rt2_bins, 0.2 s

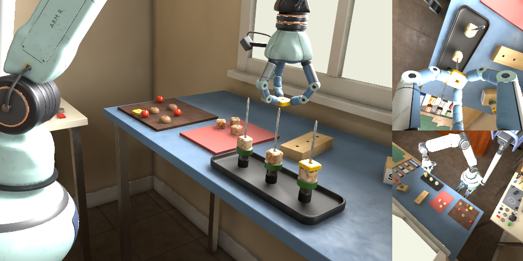R 453 -230 198, 0 0 -100, 99 10 0, 33, tips 0 -23 132, 22 13 132, -21 12 132. Base. Camera -32 -816 405, 41 84 -35, 90 -43 3

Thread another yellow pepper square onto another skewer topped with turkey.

0 127 130 121 128 128 125 224 128 128 128 128 128 128 128 128 128 128 128 128
